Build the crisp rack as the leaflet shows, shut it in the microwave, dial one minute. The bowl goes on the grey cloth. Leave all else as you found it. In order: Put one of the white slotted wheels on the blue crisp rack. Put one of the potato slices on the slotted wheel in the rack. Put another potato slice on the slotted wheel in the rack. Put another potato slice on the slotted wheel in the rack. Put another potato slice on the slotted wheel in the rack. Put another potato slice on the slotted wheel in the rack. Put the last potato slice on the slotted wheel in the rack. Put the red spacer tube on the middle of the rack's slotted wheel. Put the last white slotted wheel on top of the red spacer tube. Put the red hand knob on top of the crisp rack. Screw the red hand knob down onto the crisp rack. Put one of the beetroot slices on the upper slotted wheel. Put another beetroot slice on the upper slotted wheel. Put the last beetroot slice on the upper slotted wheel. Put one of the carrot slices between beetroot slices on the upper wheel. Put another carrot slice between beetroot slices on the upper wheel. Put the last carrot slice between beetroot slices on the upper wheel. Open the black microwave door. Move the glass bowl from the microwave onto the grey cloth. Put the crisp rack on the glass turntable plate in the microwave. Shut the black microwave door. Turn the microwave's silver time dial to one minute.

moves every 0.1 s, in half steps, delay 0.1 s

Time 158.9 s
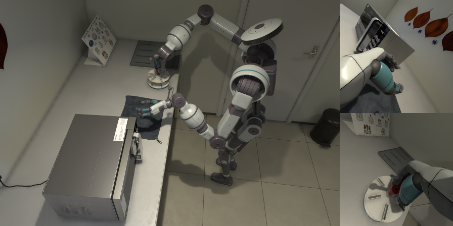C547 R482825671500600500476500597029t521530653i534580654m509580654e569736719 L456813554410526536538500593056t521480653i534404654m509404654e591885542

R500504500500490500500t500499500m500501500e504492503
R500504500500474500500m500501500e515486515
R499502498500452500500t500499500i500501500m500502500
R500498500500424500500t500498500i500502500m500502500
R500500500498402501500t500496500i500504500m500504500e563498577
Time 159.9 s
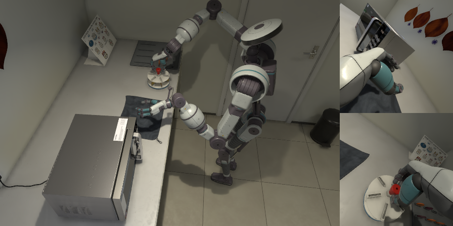C547 R482826671500600502400500508041t521526653i534588654m509587654e589737743 L456813554411526536538500593056t521480653i534404654m509404654e591885541

R497496499496432500500
R500498500496438500500
R500504500497440499500
R496500502498440501500
R497500499497440499500e502590526
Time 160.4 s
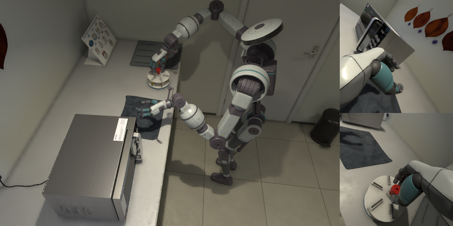C547 R482825671500600501412500452041t521527653i533589654m509589655e594743748 L456813554411526536538500593056t521480653i534404654m509404654e591885542

R500500500497440499500e497620524
R501504502497438499500e488628511
R499500503497432499500
R501500502499426498500
R501500497499420498500
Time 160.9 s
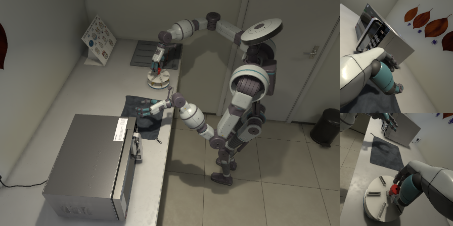C547 R482825671499600501453500412041t521527653i533589654m509589655e590768749 L456813554410526536538500593056t521480653i534404654m509404654e591885542

R500500496501410497500
R501502497500400496500e420524425
R501500497500392496500
R499498498501388497500e411498400
R501498497504388498500
